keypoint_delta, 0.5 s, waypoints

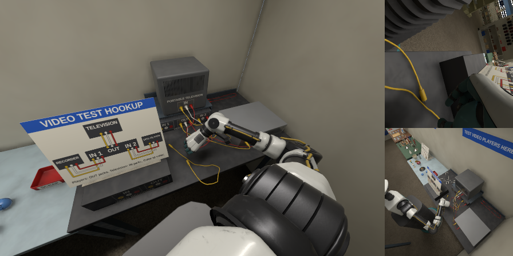R -3 583 391, -34 90 27, -63 0 -78, 12, tips 15 27 124, 16 66 125, 6 43 74, -10 40 66, -22 39 59. Base. Head -38 45. Camera 669, 1 73 69, 100 -1 0

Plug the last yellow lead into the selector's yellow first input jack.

R437533543470475526474475535t500504500i500496500m500500501r500500500l501500500 B500500500
